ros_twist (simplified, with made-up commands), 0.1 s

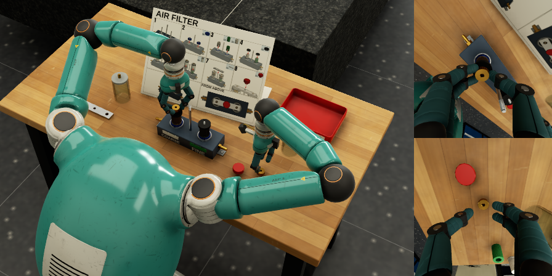R 384 -252 896, 0 0 -100, 100 0 0, 33, tips 0 -26 146, 12 24 147, -12 25 147. L 396 58 966, 0 0 -100, 74 -67 0, 16, tips 0 17 144, 12 -16 146, -12 -15 145. Base. Camera -653 -660 2337, 55 32 -77, 50 -86 0

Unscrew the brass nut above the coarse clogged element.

right_twist: {linear: {x: 0.000, y: 0.000, z: 0.000}, angular: {x: 0.00, y: 0.00, z: 0.00}}
right_gripper: {position: 0.033}
right_thumb: {thumb_x: 0.000, thumb_y: 0.000, thumb_z: 0.000}
right_index: {index_x: 0.000, index_y: 0.000, index_z: 0.000}
right_middle: {middle_x: 0.000, middle_y: 0.000, middle_z: 0.000}
left_twist: {linear: {x: 0.004, y: -0.001, z: -0.003}, angular: {x: 0.00, y: 0.00, z: 2.26}}
left_gripper: {position: 0.001}
left_thumb: {thumb_x: 0.000, thumb_y: -0.016, thumb_z: -0.013}
left_index: {index_x: 0.000, index_y: 0.020, index_z: -0.007}
left_middle: {middle_x: 0.000, middle_y: 0.000, middle_z: 0.000}
cmd_vel: {linear: {x: 0.000, y: 0.000}, angular: {z: 0.00}}
